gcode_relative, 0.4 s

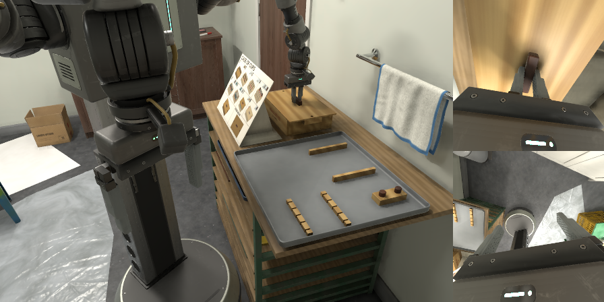R 544 -275 430, 0 0 -100, 0 -100 0, 110. L 86 750 99, 0 0 -100, -52 -86 0, 18. Base. Camera 863 -449 718, -62 58 -53, 71 70 -7

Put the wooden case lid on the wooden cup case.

T2 G91 G1 X0.0 Y0.4 Z0.0 A0.0 B0.0 C-0.2 S32.6
